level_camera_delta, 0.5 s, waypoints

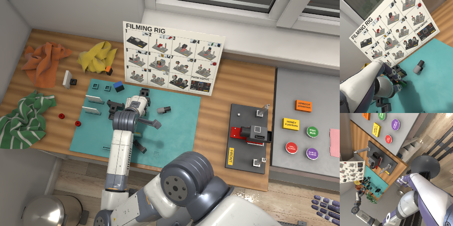R 494 861 -20, -94 -4 33, 4 97 24, 96, tips 15 -12 123, 21 106 124, 4 106 125, -13 107 122, -28 104 102. L -116 1009 337, 0 100 0, -18 0 -98, 0, tips 15 -39 125, 25 -52 126, 6 -54 125, -10 -42 56, -22 -41 51. Base. Camera 1139, 0 95 31, 100 0 0

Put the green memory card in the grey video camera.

R500500500 L679477535500501499500t502482493i496511495m500507496r499499500l501501500 B500500500
